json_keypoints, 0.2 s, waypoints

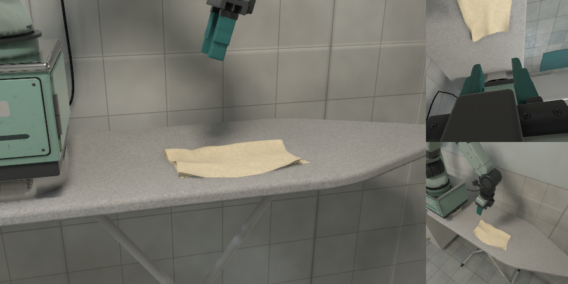R 372 -35 1110, -29 0 -96, 1 -100 0, 43. Camera 182 -850 1248, 21 91 -35, 97 -23 -1
{"arm": {"points": [407.0, -34.9, 1225.0, 371.7, -3.7, 1110.1, 372.7, -67.1, 1110.1]}}

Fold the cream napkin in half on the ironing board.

{"done": true}
